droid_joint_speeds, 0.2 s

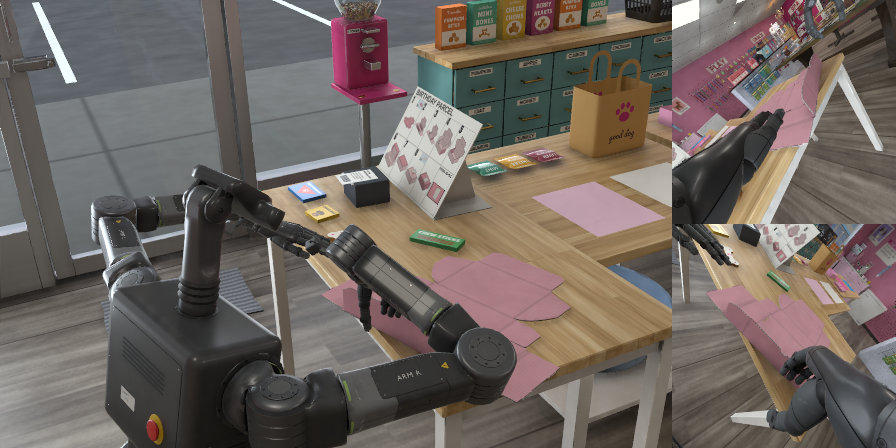R joints 102 24 -66 121 65 -104 73, 452 -21 897, -5 -2 -100, 97 25 -5, 52, tips 15 13 124, 21 80 125, 4 80 125, -12 81 122, -28 82 110. L joints 124 77 -118 87 146 -51 -71, 543 370 813, 17 -25 -95, -51 80 -30, 29, tips 56 -104 74, 27 -143 96, 4 -153 102, -17 -142 101, -40 -121 88. Torso joints 130. Base. Camera -380 -967 1738, 55 70 -45, 77 -64 -5

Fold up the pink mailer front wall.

[0.00, 0.00, 0.00, 0.01, 0.00, 0.00, 0.00, 0.46, 0.000, 0.000, 0.000, 0.000, 0.000, 0.000, 0.000, 0.000, 0.000, 0.000, 0.000, 0.000, 0.000, 0.000, 0.000, 0.01, 0.01, 0.00, 0.01, -0.01, 0.00, 0.01, 0.69, 0.000, 0.000, 0.000, 0.000, 0.000, 0.000, 0.000, 0.000, 0.000, 0.000, 0.000, 0.000, 0.000, 0.000, 0.000, 0.000, 0.202, 0.155, -0.33]
